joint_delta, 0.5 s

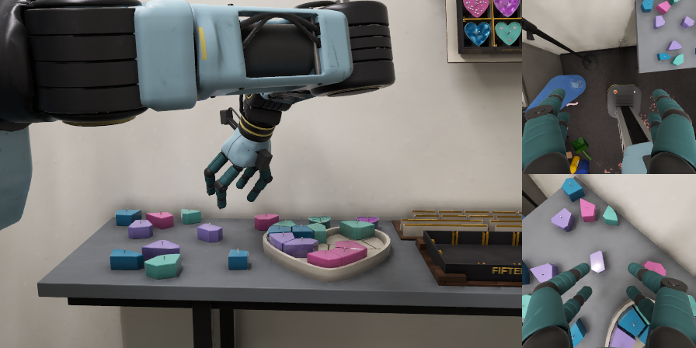R joints 93 52 -104 84 -75 51 -114, 602 -218 945, 31 38 -87, 77 -63 0, 49, tips 19 -33 131, 19 33 131, -19 33 131, -19 -33 131. L joints 128 60 -78 125 -58 110 -18, 323 200 1214, 20 0 -98, 0 -100 0, 112, tips 19 66 131, 19 -66 131, -19 -66 131, -19 66 131. Torso joints 704. Base. Camera -357 -456 1197, 96 18 -22, 19 -98 -1

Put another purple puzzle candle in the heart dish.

R443389526403530494412501t500500500i500500500m500500500r500500499 L500501501501501500500500 B500500500
